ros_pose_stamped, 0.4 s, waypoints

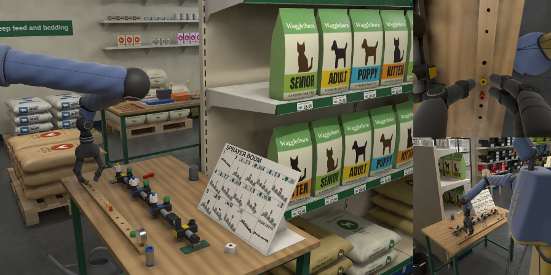R 528 -394 915, 0 0 -100, -73 69 0, 27, tips 0 -25 176, 15 25 178, -15 25 178. Base. Camera -946 -1317 1584, 93 23 -28, 24 -97 -1
pose: {position: {x: 0.5276, y: -0.3942, z: 0.9151}, orientation: {x: -0.397, y: 0.918, z: 0.002, w: 0.000}}
gripper: {position: 0.0271}
thumb: {thumb_x: 0.0000, thumb_y: -0.0248, thumb_z: 0.1764}
index: {index_x: 0.0152, index_y: 0.0247, index_z: 0.1777}
middle: {middle_x: -0.0152, middle_y: 0.0250, middle_z: 0.1776}
base: {forward: 0.0000, left: 0.0000, turn_left: 0.000}

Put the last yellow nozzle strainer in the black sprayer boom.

pose: {position: {x: 0.5284, y: -0.3947, z: 0.8998}, orientation: {x: -0.397, y: 0.918, z: 0.002, w: 0.001}}
gripper: {position: 0.0187}
thumb: {thumb_x: 0.0000, thumb_y: -0.0184, thumb_z: 0.1754}
index: {index_x: 0.0152, index_y: 0.0206, index_z: 0.1777}
middle: {middle_x: -0.0152, middle_y: 0.0200, middle_z: 0.1771}
